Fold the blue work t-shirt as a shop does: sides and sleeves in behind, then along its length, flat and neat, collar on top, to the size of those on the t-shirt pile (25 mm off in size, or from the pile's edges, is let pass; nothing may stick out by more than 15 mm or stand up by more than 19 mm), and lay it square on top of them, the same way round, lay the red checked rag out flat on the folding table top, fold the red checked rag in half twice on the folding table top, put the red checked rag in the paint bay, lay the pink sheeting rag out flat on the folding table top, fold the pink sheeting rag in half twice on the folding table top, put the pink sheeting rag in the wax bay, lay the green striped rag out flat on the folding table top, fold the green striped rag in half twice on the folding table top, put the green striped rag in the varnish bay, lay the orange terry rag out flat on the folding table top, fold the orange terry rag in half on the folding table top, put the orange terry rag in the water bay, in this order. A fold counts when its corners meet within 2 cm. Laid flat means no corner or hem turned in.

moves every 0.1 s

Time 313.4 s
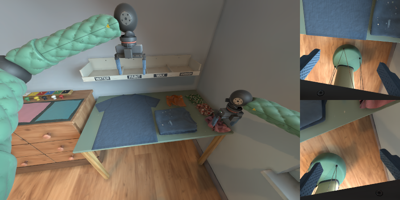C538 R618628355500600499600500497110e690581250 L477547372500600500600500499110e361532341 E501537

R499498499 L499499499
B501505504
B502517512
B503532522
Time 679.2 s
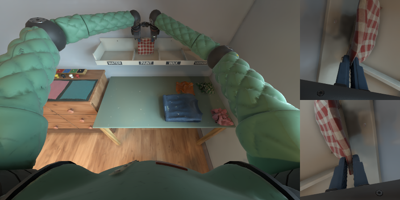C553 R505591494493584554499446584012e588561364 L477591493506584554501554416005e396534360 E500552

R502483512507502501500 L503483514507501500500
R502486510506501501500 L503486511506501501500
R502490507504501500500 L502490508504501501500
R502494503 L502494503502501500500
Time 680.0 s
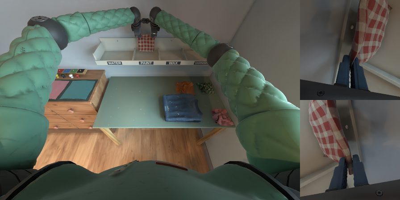C553 R505586499494579561501439579012e587559364 L477586499507579561500561421005e398534361 E500552

hold
R501498498
R502498498 L503498498
hold
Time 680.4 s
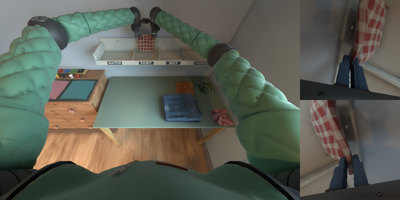C553 R506585499494579561501439579012e587559364 L478586499507579561500561421005e399534361 E500552

hold
hold
hold
hold
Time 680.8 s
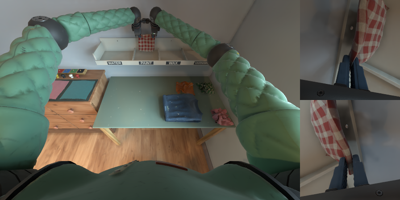C553 R506586499494579561501439579012e587559364 L478586499507579561500561421005e399534361 E500552

hold
hold
hold
hold
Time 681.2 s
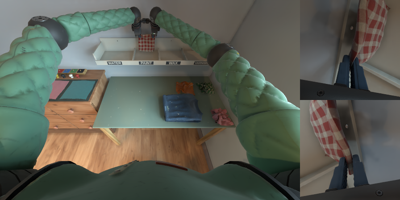C553 R506586499494579561501439579012e587559364 L478586499507579561500561421005e399534361 E500552

hold
hold
hold
hold
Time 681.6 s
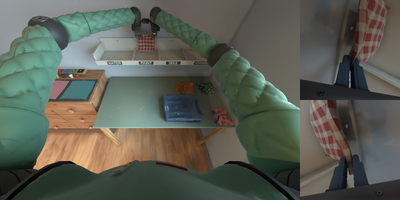C553 R506586499494579561501439579012e587559364 L478586499507579561500561421005e399534361 E500552

hold
R501499490499500500500 L501499491
R502501481498500500500 L501500482499500500500
R504502472498500500500 L501501473498500500500e496505499
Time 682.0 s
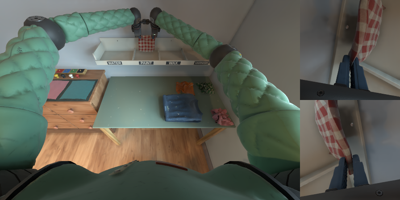C553 R506587494494580560501440580012e590560363 L478587494507579560500561420005e396533360 E500552

R503502465497500500500 L501502466497500500500e493502498
R503502464496500500500 L502502463496500500500e493503498
R501503466496500500500 L502502465496500500500e495506499
R500502467495500500500 L501501468496500500500e496504499
